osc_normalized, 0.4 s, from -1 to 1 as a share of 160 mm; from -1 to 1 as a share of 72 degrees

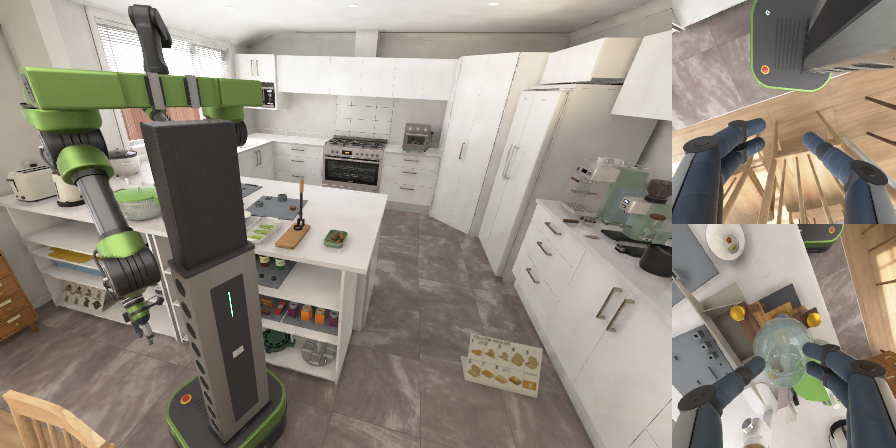R 774 -297 1329, 0 1 -100, -7 100 1, 41, tips 0 -29 144, 12 28 146, -12 30 146. L 37 220 840, 0 0 -100, -100 0 0, 40, tips 0 29 145, 12 -28 146, -12 -28 146. Base. Camera -927 384 1675, 55 -71 -44, -78 -63 4

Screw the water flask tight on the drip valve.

[-0.003, 0.002, -0.002, 0.004, 0.000, 0.575, 0.21, 0.000, -0.028, 0.006, 0.000, 0.018, 0.000, 0.000, 0.000, 0.000, 0.000, 0.000, 0.000, 0.000, 0.000, 0.000, 0.37, 0.000, 0.000, 0.000, 0.000, 0.000, 0.000, 0.000, 0.000, 0.000, 0.000, 0.000, 0.000]
